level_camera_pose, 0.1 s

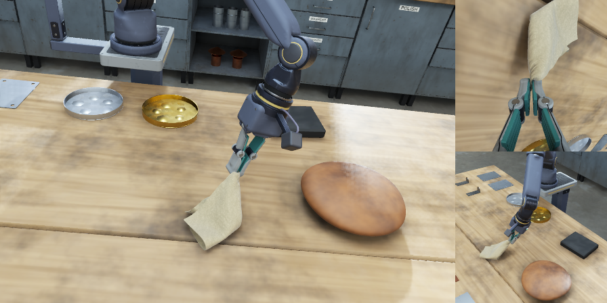R 62 427 536, -31 94 -13, -87 -34 -36, 2. Camera 499, 6 59 80, 99 -11 0
R516607384469594487413466464002

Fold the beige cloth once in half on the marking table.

R521613388469594486414466462000
